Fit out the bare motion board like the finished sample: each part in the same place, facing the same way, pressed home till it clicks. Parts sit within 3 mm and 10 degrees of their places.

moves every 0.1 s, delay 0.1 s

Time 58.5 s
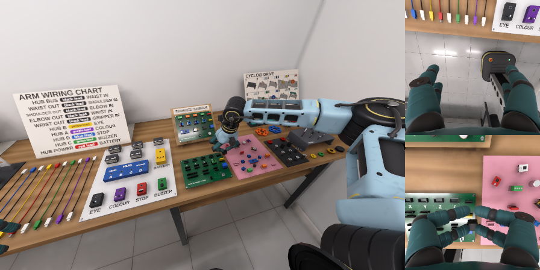C540 R517610349494598521596500527005t519489609i519510609m481512611r481488610e590543306 L389580263500600499594500534112t519566631i519434631m481434631r481566631e374555194

R477520468
R487522482m500496497r500504497
R495518491
R499511496
hold
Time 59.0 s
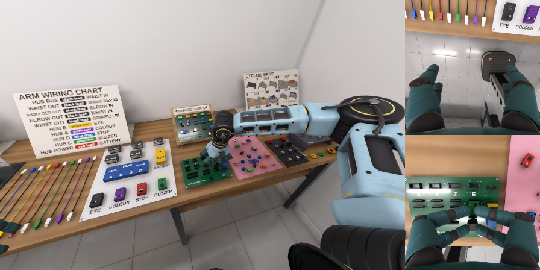C540 R512617343494598520596500527005t519489609i519510609m481512610r481488610e586544309 L389580262500600499594500534112t519566631i519434631m481434631r481566631e374555194

R501502499m500496496r500504496
R501500500500501500500m500495496
R501500500r500505496
Rm500495496
hold
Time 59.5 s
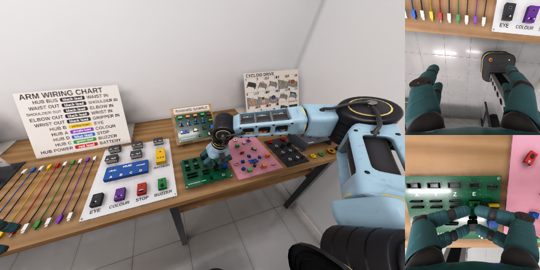C540 R513617343494598520596500526005t519489609i519510609m481512610r481488609e586545309 L389580262500600499594500534112t519566631i519434631m481434631r481566631e374555194

hold
Rm500494496r500506496
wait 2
Rm500494495
Rr500507496
R501501500498499499500m500493495
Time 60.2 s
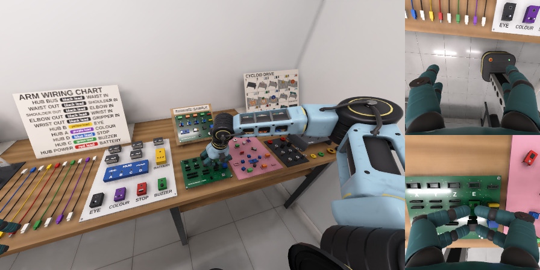C540 R513617343494598520597500526005t519489609i519510609m481512609r481488609e586545309 L389580262500600499594500534112t519566631i519434631m481434631r481566631e374555194

R501502500
R501504500
R500505499499500500500r500508495
R500506499
R500507499m500492495
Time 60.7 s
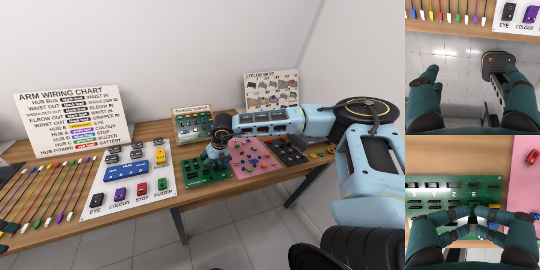C540 R513618343495598518596500527005t519489609i519510609m481512609r481488610e585545310 L389580263500600500594500534112t519566631i519434631m481434631r481566631e374555194

R501509500
R501511500r500509495
R501512500r500510494
R502511500m500493498
hold
